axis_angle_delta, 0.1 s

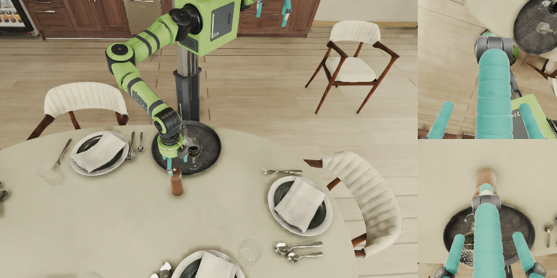R 377 -555 208, 0 0 -100, -42 -91 0, 78. L 407 -69 602, 0 0 -100, 0 -100 0, 102. Camera 786 -855 937, -41 50 -76, 75 67 4

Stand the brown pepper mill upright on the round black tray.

right position: 0.2 -0.2 -3.9; rotation: 0.05 0.27 0.96 0.1
left position: 0.1 0.0 0.0
